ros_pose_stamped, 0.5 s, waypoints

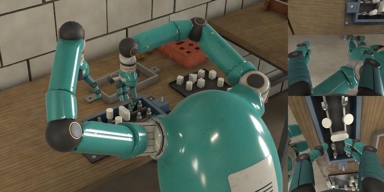R 397 87 985, 0 1 -100, 100 -5 0, 41, tips 0 -30 145, 12 29 147, -12 28 146. L 244 365 1184, 0 0 -100, 0 -100 0, 126, tips 0 75 145, 12 -74 147, -12 -74 147. Base. Camera -869 859 2059, 68 -45 -58, -54 -84 2
right_pose: {position: {x: 0.3973, y: 0.0871, z: 0.9847}, orientation: {x: -0.724, y: -0.690, z: -0.005, w: 0.001}}
right_gripper: {position: 0.0413}
right_thumb: {thumb_x: 0.0000, thumb_y: -0.0295, thumb_z: 0.1451}
right_index: {index_x: 0.0115, index_y: 0.0293, index_z: 0.1465}
right_middle: {middle_x: -0.0115, middle_y: 0.0285, middle_z: 0.1462}
left_pose: {position: {x: 0.2438, y: 0.3654, z: 1.1845}, orientation: {x: 1.000, y: 0.000, z: 0.000, w: 0.001}}
left_gripper: {position: 0.1261}
left_thumb: {thumb_x: 0.0000, thumb_y: 0.0751, thumb_z: 0.1454}
left_index: {index_x: 0.0115, index_y: -0.0741, index_z: 0.1465}
left_middle: {middle_x: -0.0115, middle_y: -0.0741, middle_z: 0.1465}
base: {forward: 0.0000, left: 0.0000, turn_left: 0.000}

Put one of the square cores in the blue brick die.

right_pose: {position: {x: 0.4757, y: -0.1006, z: 0.9757}, orientation: {x: -0.885, y: -0.465, z: 0.000, w: 0.002}}
right_gripper: {position: 0.0416}
right_thumb: {thumb_x: 0.0000, thumb_y: -0.0296, thumb_z: 0.1451}
right_index: {index_x: 0.0115, index_y: 0.0298, index_z: 0.1468}
right_middle: {middle_x: -0.0115, middle_y: 0.0288, middle_z: 0.1462}
left_pose: {position: {x: 0.2439, y: 0.3655, z: 1.1845}, orientation: {x: 1.000, y: 0.000, z: 0.000, w: 0.000}}
base: {forward: -0.0001, left: -0.0001, turn_left: 0.000}
